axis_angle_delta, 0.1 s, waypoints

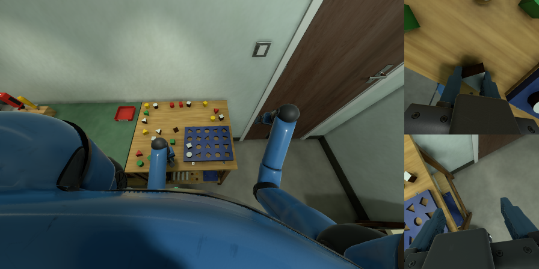R 586 -215 1030, 43 0 -90, 0 -100 0, 94. L 318 292 810, 0 0 -100, 64 -77 0, 33. Base. Camera 95 17 1636, 48 13 -87, 25 -97 0

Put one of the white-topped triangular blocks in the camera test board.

right position: 0.0 0.0 0.0
left position: 0.5 -0.9 2.9; rotation: -0.11 -0.99 0.10 0.1; gripper: 0.0
base: 0.0 0.0 0.0
